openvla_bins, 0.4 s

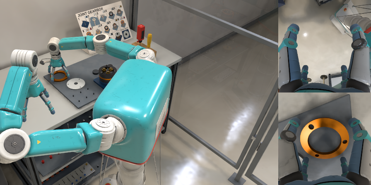R -512 -118 1752, -6 77 64, 35 -58 73, 126, tips 0 -70 123, 69 0 123, 0 70 123, -70 0 123. L -397 54 1057, -6 77 64, 33 -59 74, 126, tips 0 73 123, 73 0 123, 0 -73 123, -73 0 123. Base. Camera 1947, 6 -77 -64

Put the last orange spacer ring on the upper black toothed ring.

127 132 132 128 128 128 255 128 128 128 128 128 128 128 128 128 128 128 128 128 128 128 128 128 128 255 128 128 128 128 128 128 128 128 128 128 128 128 128 128 128
